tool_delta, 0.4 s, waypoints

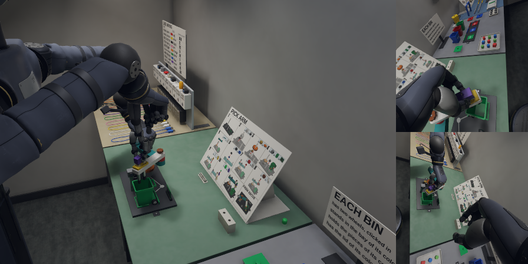R -123 340 640, 0 100 0, 28 0 96, 15, tips 15 26 125, 15 68 125, 7 44 74, -10 40 66, -22 39 60. L -198 579 902, -9 98 -18, -84 2 54, 7, tips 16 -30 124, 16 -59 126, 7 -45 63, -10 -42 56, -22 -41 51. Base. Camera 788, 1 47 88, 100 -1 0

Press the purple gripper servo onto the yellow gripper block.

R500500500500500500499t500500500i500500500m500499500r500500499l500500500 L497500509500500500493t501487497i502514495m500501500r500500500l501501500 B500500500
